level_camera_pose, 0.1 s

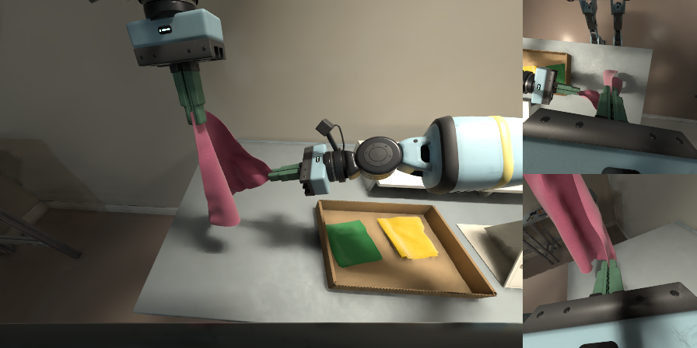R 31 316 305, -88 43 22, 26 3 97, 2. L -103 146 271, 8 95 -31, -97 14 18, 2. Base. Head 0 46. Camera 578, 0 72 70, 100 0 0
R508579326412543522526503597002 L474537318508595469403514518002 B500500500 E500500

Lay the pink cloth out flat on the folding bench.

R509578324414550514518504598000 L472538316506595469405515528000
